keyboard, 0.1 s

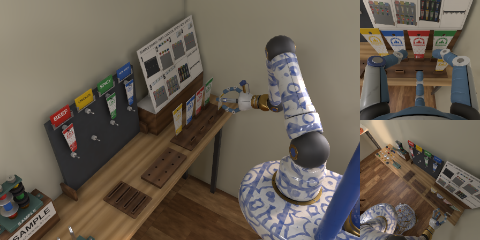R 195 923 1211, -80 31 51, 60 48 65, 60, tips 0 -38 147, 33 19 147, -33 19 146. Base. Camera 1088, 0 65 76, 100 0 0

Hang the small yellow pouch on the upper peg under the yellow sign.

> d11 f12 w11 x1
